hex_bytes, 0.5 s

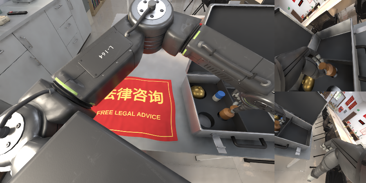R 535 210 -42, 0 100 0, 50 0 87, 81, tips 13 -10 103, 18 89 104, 3 89 105, -11 90 102, -24 88 86. L 353 352 174, 0 100 0, -75 0 -66, 19, tips 13 -23 105, 20 -55 105, 5 -54 105, -9 -36 47, -18 -35 43. Base. Head 30 55. Camera 1241, 0 82 57, 100 0 0

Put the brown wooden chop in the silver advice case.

8008008008008008000008008008008008008008008008008008008008008008007FB80582D800800800F17800800800800800800800800800800800800800800800800800800800800
